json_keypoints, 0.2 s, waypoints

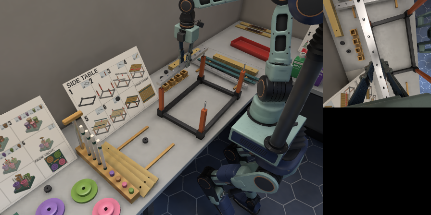R 448 45 226, 0 -2 -100, -100 -5 0, 23. Base. Camera -172 908 880, 49 -55 -67, -75 -67 0
{"arm": {"points": [448.0, 47.4, 345.6, 469.7, 46.1, 225.6, 426.6, 44.0, 225.6]}, "base": [0.0, 0.0, 0.000]}

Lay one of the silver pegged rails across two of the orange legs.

{"arm": {"points": [447.7, 46.7, 344.6, 457.7, 45.1, 224.7, 437.8, 44.2, 224.7]}}
